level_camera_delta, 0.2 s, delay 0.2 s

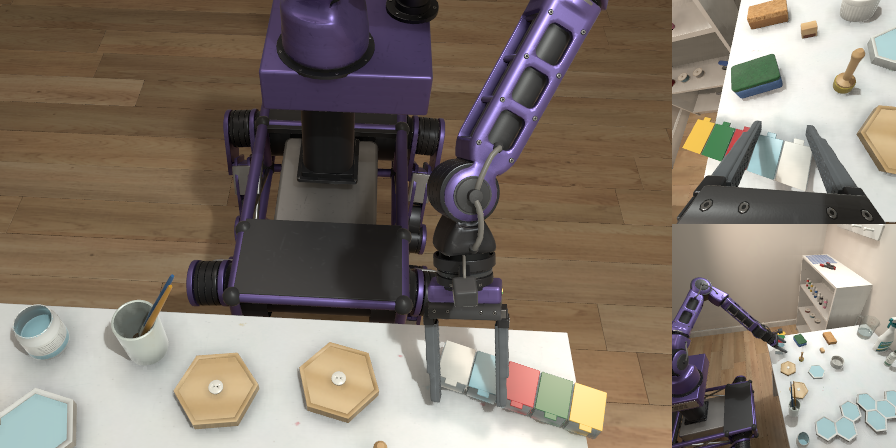R 159 728 303, 7 75 -66, -96 23 17, 65. Camera 763, 0 80 61, 100 0 0

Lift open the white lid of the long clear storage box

R500506501
